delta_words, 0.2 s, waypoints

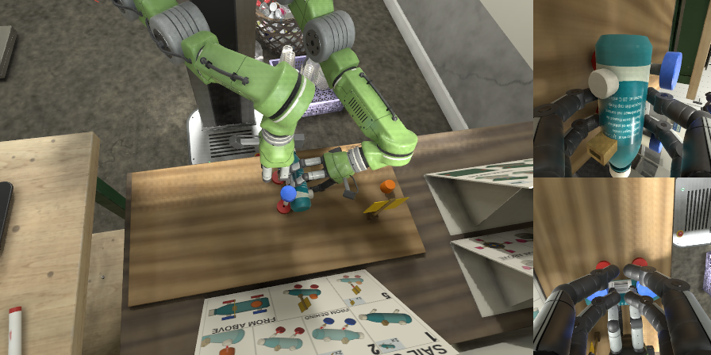R 42 568 278, 0 100 0, -8 0 100, 4, tips 18 -10 146, 18 9 147, -18 10 147, -18 -10 147. L 115 659 285, -81 57 -13, -57 -82 -8, 46, tips 19 31 146, 18 -31 146, -18 -31 146, -18 31 146. Base. Camera 740, 4 91 41, 100 -5 0

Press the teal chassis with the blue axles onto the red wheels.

R right 17 up 3 near 4 ccw 3 open 1t500500500i500500500m500500500r500499500 L right 0 tipaway 0 close 15t500477493i500533488m500532489r500468489 B500500500
